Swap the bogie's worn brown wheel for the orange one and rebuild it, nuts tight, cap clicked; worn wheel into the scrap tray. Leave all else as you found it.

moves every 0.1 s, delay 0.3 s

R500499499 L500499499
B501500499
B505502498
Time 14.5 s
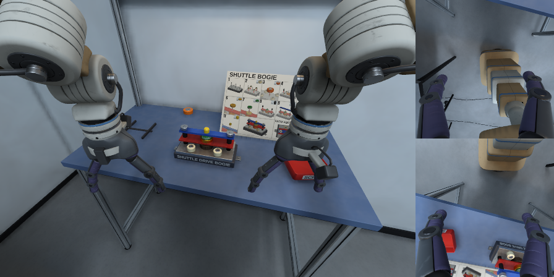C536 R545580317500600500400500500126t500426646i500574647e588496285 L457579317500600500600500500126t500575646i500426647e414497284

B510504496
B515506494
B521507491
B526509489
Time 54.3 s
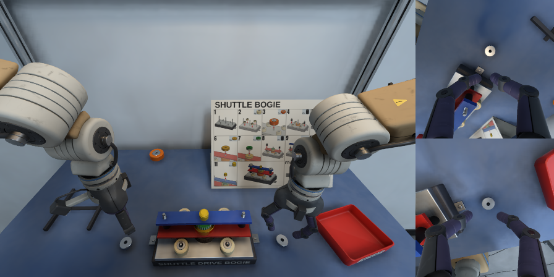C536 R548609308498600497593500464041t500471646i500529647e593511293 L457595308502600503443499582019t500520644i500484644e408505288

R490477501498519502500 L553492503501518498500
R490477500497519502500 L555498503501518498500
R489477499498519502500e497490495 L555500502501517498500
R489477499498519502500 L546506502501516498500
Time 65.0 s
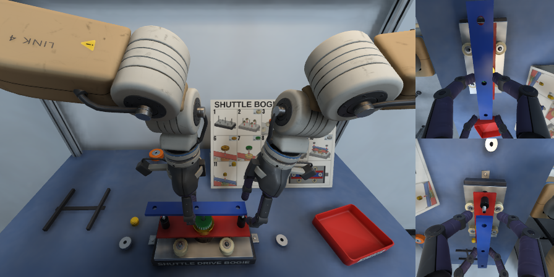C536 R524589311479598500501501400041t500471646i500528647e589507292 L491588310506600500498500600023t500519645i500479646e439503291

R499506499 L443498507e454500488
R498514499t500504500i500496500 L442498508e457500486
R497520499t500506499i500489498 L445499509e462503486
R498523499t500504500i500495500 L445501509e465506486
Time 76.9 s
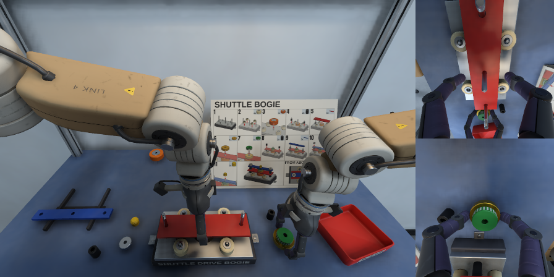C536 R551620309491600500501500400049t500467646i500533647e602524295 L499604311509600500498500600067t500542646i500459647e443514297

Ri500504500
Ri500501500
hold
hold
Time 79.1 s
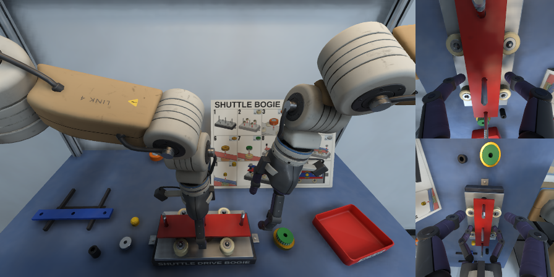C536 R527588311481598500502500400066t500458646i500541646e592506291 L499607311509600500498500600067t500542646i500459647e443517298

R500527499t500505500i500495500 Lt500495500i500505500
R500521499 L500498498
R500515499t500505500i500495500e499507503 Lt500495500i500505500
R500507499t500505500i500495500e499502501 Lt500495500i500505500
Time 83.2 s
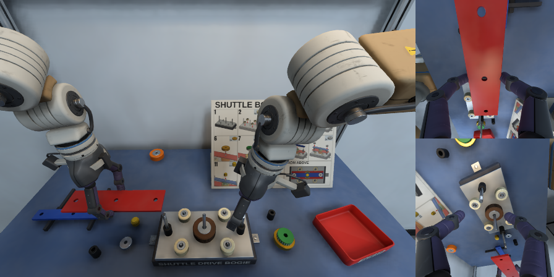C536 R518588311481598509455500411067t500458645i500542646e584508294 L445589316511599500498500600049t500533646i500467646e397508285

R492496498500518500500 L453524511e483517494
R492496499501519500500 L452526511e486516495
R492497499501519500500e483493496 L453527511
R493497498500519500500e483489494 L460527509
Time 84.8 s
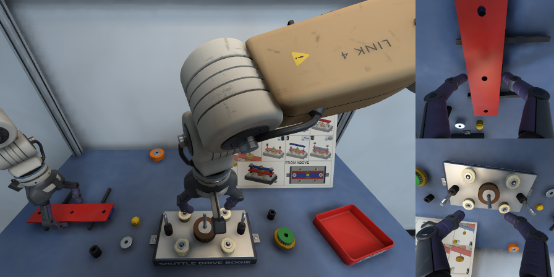C536 R502590310499598520400500491067t500458645i500542646e555501289 L403619327511599501498500600062t500540646i500461647e379528279

R502525498
R501513498t500505500i500495500
R501504499t500505500i500495500
Rt500501500i500495500
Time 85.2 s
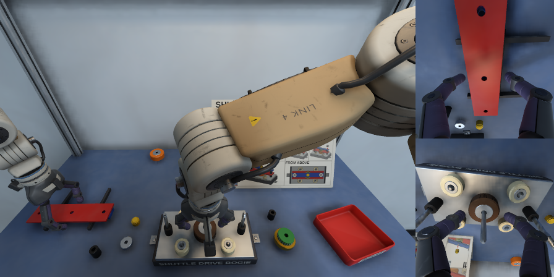C536 R500608310498598521400500492063t500460646i500540647e549512293 L403619327511599501498500600067t500543646i500458647e379528278

Ri500495500
Rt500501500i500499500
Rt500511498i500487497
Rt500519495i500475493
R503499499t500524493i500467489 L503498498
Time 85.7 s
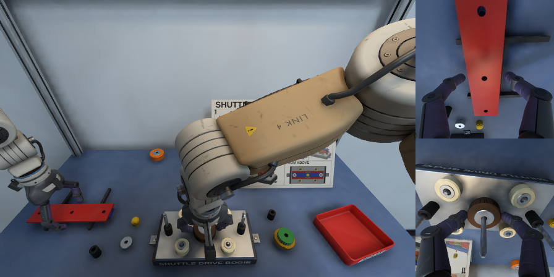C536 R500610310498598521400499492055t500463646i500534647e548515295 L403619327511599501498500600067t500543646i500458647e379528279

R503498499t500523494
Rt500523494i500466489
hold
hold
R501490499 L501493499
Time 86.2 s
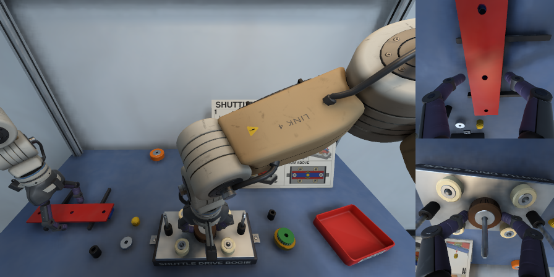C536 R500610310498598521400499492051t500466645i500533646e549515295 L403619327511599501498500600067t500543646i500458647e379528279

R501480499 L502487499500499500500
R502468498 L504481502500493498500
R502460498 L506479505500487496500
R502455499 L511482514501483495500
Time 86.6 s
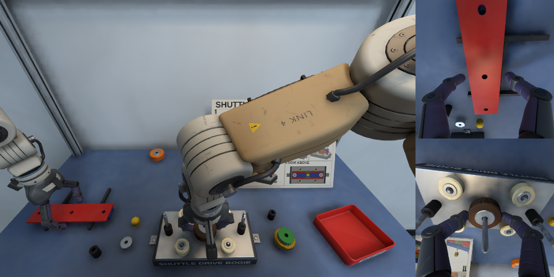C536 R500608310498598521400500492051t500466645i500534646e549514294 L403618327511599501498500600067t500543646i500458647e379528278

R503456499 L516488522501482494500
R513461499e513477488 L521493528501481494500
R525471500500499500500e523476488 L523495531502481494500
R539483500500498500500e535482494 L524496531503481495500
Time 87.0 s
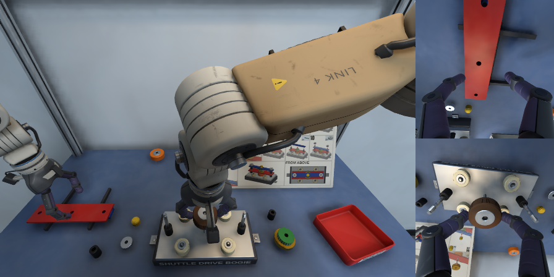C536 R500592310498598521400499491050t500467645i500534646e553506291 L407611331516599504479500598067t500542646i500458647e379526278

R550492500e545491500 L524497531504480495500
R555498500500499499500e549498501 L524497531504481495500
R556500501500499499500e550501498 L523497532504481495500
R555501501500498499500e550503496 L522496531505481496500
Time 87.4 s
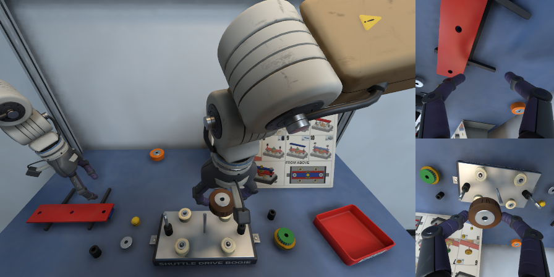C536 R512582310497598521401499490050t500466645i500534646e563496287 L416609345522597511453500588067t500542646i500458647e385528284

R555503500e550506494 L523496531505481496500
R553507500499499500500e548510492 L523496530505481496500
R552510500499499500500e546513490 L523496530506481496500
R553513501500499499500 L524496531506481496500
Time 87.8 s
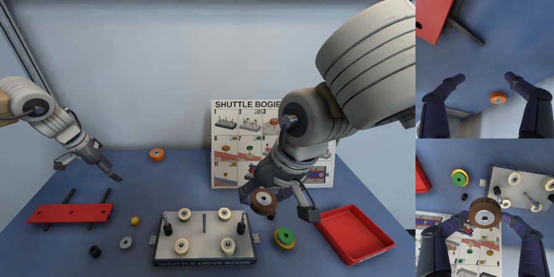C536 R535582311497598522401499487050t500466645i500534646e584496286 L425609358523594523431500572067t500542646i500458647e391530290

R552514500500499499500 L524496531506481497500
R552516500500498499500 L524497531506481498500
R552516500 L524496531506481498500
R551515501500499500500 L523496530507481498500
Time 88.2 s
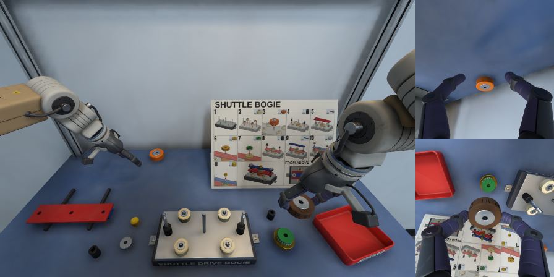C536 R556588312496598521401499486050t500466645i500534646e605501281 L434608372521591535414500551067t500542646i500458647e400533295

R551515501500499500500e533523475 L522499529507482499500
R550515500500499499500 L519508525506484500500
R548516500501499499500 L515516519505487500500
R539522500501499499500 L507517510
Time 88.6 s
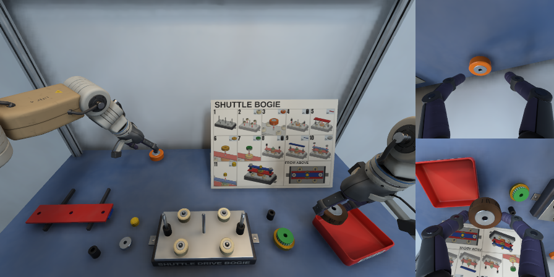C536 R577595312495598520401499484050t500466645i500534646e623511272 L443607386513587547403500525067t500542646i500458647e414536301

R527527500500499499500 L501513503502498500500
R513522499 L498507498
R504514499
R499505499
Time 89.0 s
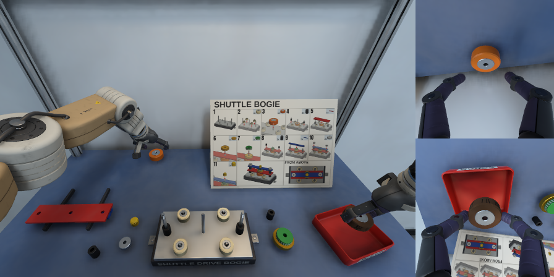C536 R595604313495598521402499482050t500466645i500534646e634522261 L448613394505585552401500511067t500542646i500458647e432543303

hold
R499498499
hold
hold
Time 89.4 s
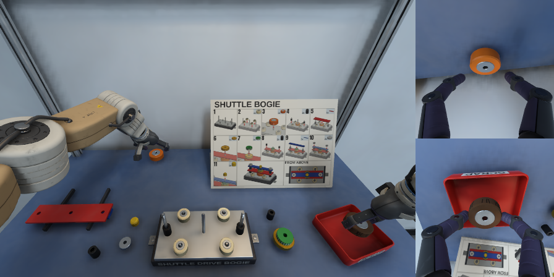C536 R598610313496598520402499481050t500466645i500534646e636526261 L448614394506585553401500511067t500542646i500458647e433544303

hold
R498498499
R496497499
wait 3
R499503499 L498503496
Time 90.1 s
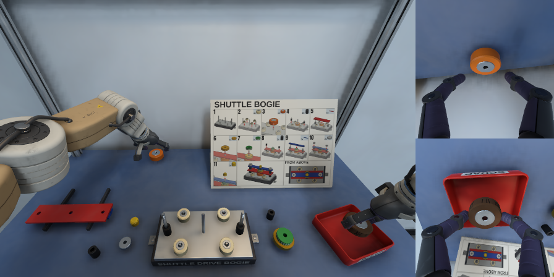C536 R598610313496598520402499482050t500466645i500534646e635526261 L448614394505585553401500511067t500542646i500458647e433544303

R499508499 L497508495t500495500i500505500
R499514499t500521495i500468490 L496514495
R499518499 L498516496t500495500i500505500
R499517499e500512505 L499512497t500495500i500505500
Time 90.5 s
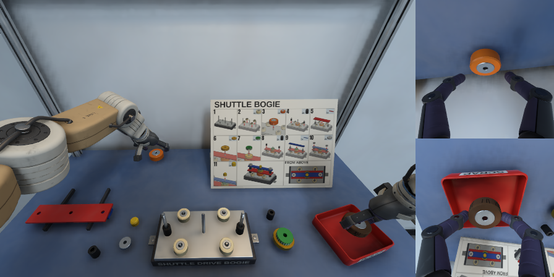C536 R597611313496598520402500481050t500466645i500534646e635526262 L448615394505585553401500511067t500542646i500458647e433545303

R500513499t500515496i500475493e501514504 Lt500495500i500505500
R499507498t500505499i500491499e501508502 Lt500495500i500505500
R499503498t500499500i500501500 Lt500496499i500507499
Rt500497500i500503500 Lt500489497i500518496
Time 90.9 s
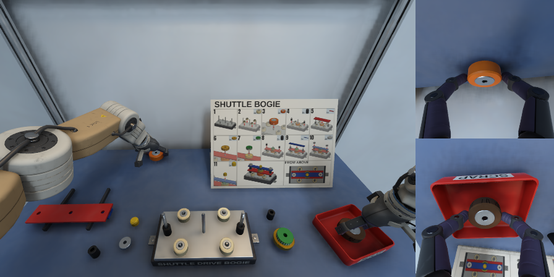C536 R597618313496598520402500481050t500466646i500533646e635530263 L448621393506585553401500511056t500536646i500464647e433548303

R499499499t500496500i500505500 Lt500481495i500529492
Rt500495500i500507500 L499498496t500480495i500530491
Ri500505500 Lt500479495i500531491
hold
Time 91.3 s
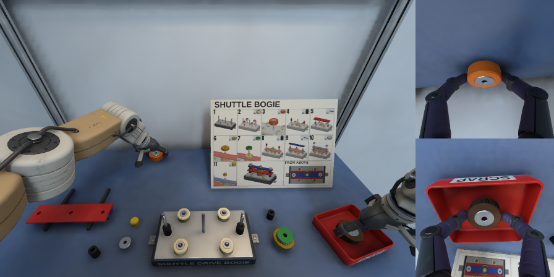C536 R597620313496598520402500481056t500463646i500536646e636532263 L448621394506585553401500511052t500534646i500465646e434549303

hold
hold
R499490499 L499493496
R499479499501499500500 L499487495
R495465498501497500500 L503476488500505500500
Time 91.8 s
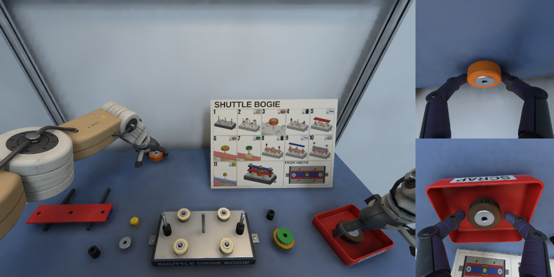C536 R597620313496598520402500481065t500459646i500541646e636532263 L448621393506585553401500511051t500534646i500466646e434549303

R490458498500493499500t500499500 L509467479500511500500
R482467498500488499500 L516466468500514500500
R476480498499483499500 L522470459500515499500
R474489498499480500500 L526474455499515499500e470480491
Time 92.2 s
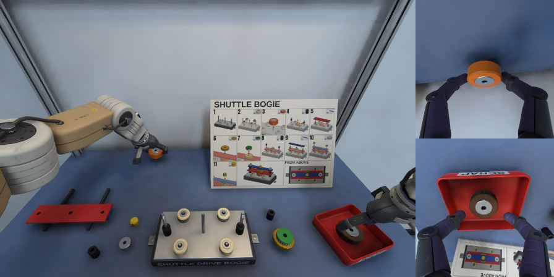C536 R596610313495598521402500479065t500459646i500541646e636530261 L449615391507585553401499515051t500534646i500466646e428545303

R473490498500479500500e489488513 L526475454499515500500e479480492
R473490498500480500500 L526476455499515500500
R473489498500480500500 L526474455499515500500
R473490498500480500500 L525476455498515500500
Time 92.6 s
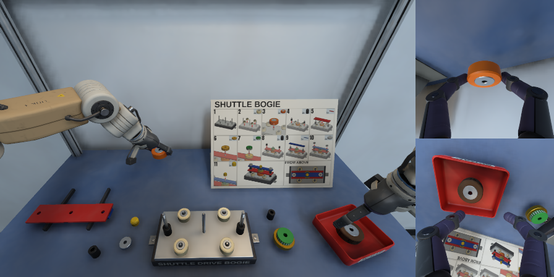C536 R587602313491598519410500456066t500458646i500541646e634524265 L459603375518584551406499535051t500534646i500466646e411535300

R473490498500480500500 L526475455499515500500
R473490498500480500500 L526475455499515500500
R473490498500480501500 L526475456499515500500
R473490498500480501500 L527477455499515500500e504484497
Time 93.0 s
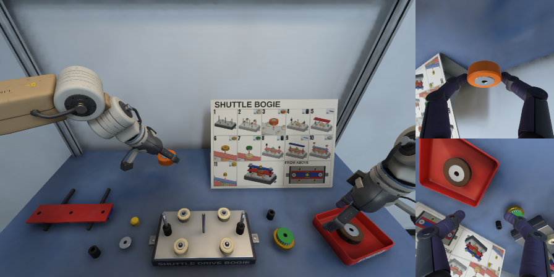C536 R576599312486598516427501432066t500458646i500541646e629520270 L470593357528585546415499553051t500534646i500466646e405529297

R474490498500480500500 L528480454499515500500e505483497
R474490498500481500500 L528484453498515500500
R473490498500481500500 L528489453498515499500
R473490498500480500500e481489512 L529494452499515500500
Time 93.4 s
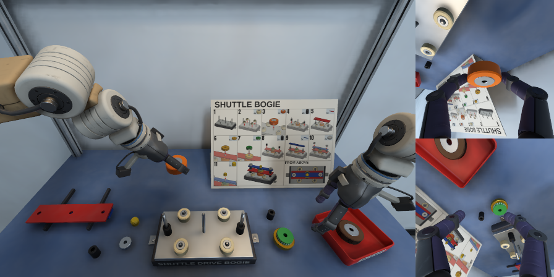C536 R565595312482598511450501414066t500458646i500541646e623516275 L481584339536584539428498570051t500534646i500466646e405523295

R473490499500480500500 L528499453499515500500
R474490498500481500500 L523509461499515500500
R474491498500481501500 L517519471499514500500
R480492498500486501500 L508519485
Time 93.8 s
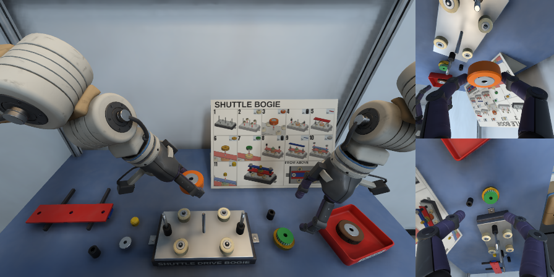C536 R554592311480598505476501403066t500458646i500541646e615512281 L493580320543585530444499583051t500534646i500466646e409518295

R486494499500490500500 L502514493500503499500
L500506498500501499500
hold
hold
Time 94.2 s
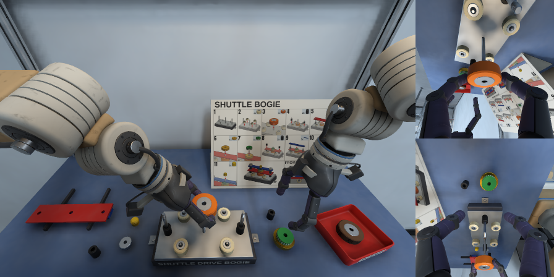C536 R545589311479598500499500400066t500458646i500541646e608509285 L499587310547585523457499590051t500534646i500466646e413521298

hold
hold
hold
L498499499
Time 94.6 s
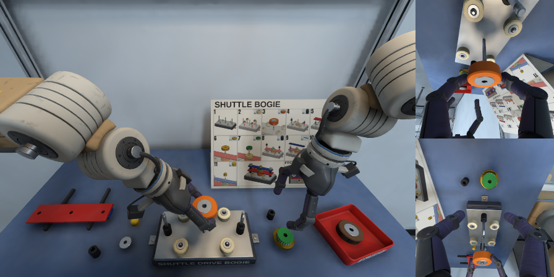C536 R544588311479598500502500400066t500458646i500541646e606508285 L499588310548585523458500591051t500534646i500466646e413523298

R500499498
L498498499
L499498499
hold
hold
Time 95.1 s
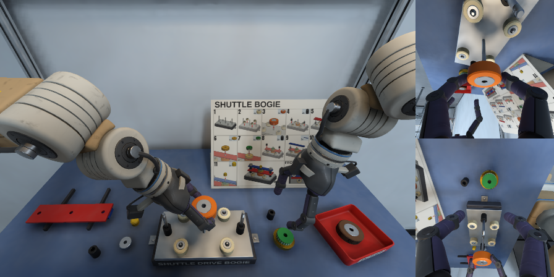C536 R544589311479598500501500400066t500458646i500541646e606508285 L499589310548585523458500591051t500534646i500466646e412523298

L500499498
L500500498
L500502498
L500504499
L499505499
L499507499
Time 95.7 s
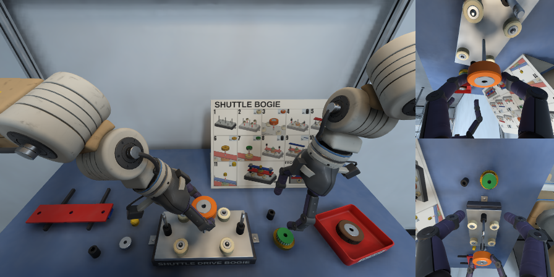C536 R544589311479598500501500400066t500458646i500541646e606508285 L499589310548585523458500591051t500534646i500466646e412523298

L499512499
L500517498
L500522498
L499525499
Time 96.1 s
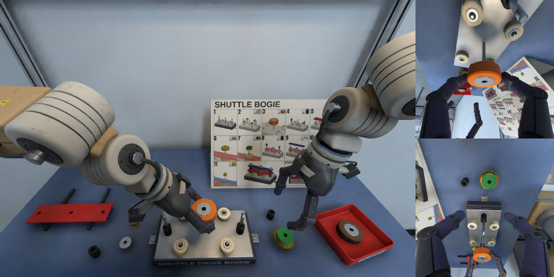C536 R544589311479598500501500400066t500458646i500541646e606508285 L499592310548585523458500591051t500534646i500466646e413525299

L499526499e501519503
L499526499e501518503
L500520498
L500514498t500484496i500524494
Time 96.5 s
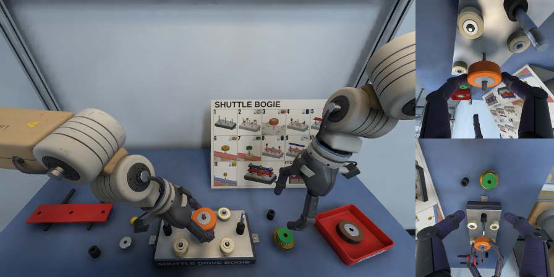C536 R544589311479598500501500400066t500458646i500541646e606508285 L499602310548585522458500591051t500534646i500466646e413532300

L499507499t500495499i500508499
L499503499t500501500i500499500
L500500499t500503500i500497500
Lt500505500i500496500
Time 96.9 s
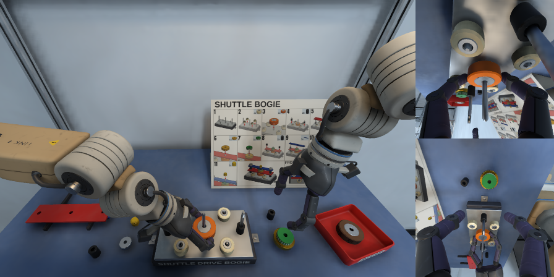C536 R544588311479598500501500400066t500458646i500541646e606508285 L499610310548585522458500591051t500534646i500466646e413538301

Lt500508500i500493500
Lt500506500i500495500
Lt500503500
L499496499
